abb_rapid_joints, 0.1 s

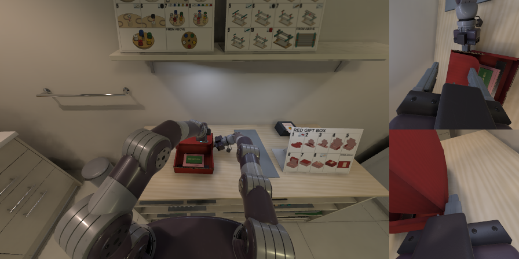R joints 10 96 -11 43 -117 -79 53, 617 -94 58, 4 88 -47, 100 -5 0, 0. L joints -28 6 54 65 -2 16 -69, 556 -69 248, 57 -29 -77, -80 4 -60, 69. Torso joints 698. Base. Camera 26 -1 798, 72 0 -69, -1 -100 0
T_ROB_R: MoveAbsJ [10.5,96.2,-11.3,42.8,-116.9,-78.7,53.1], vmax, fine, tool0;
T_ROB_R: g_MoveTo 0.0;
T_ROB_L: MoveAbsJ [-27.7,6.3,53.7,64.9,-1.6,15.5,-68.6], vmax, fine, tool0;
T_ROB_L: g_MoveTo 69.5;
Set_torso [697.5];
Set_base [0.0,0.0,0.0];

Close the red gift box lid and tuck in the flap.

T_ROB_R: MoveAbsJ [10.5,96.5,-11.4,42.4,-116.9,-78.9,53.3], vmax, fine, tool0;
T_ROB_L: MoveAbsJ [-28.9,7.8,52.8,66.0,0.8,21.7,-67.7], vmax, fine, tool0;
T_ROB_L: g_MoveTo 65.5;
Set_base [0.0,0.1,0.0];
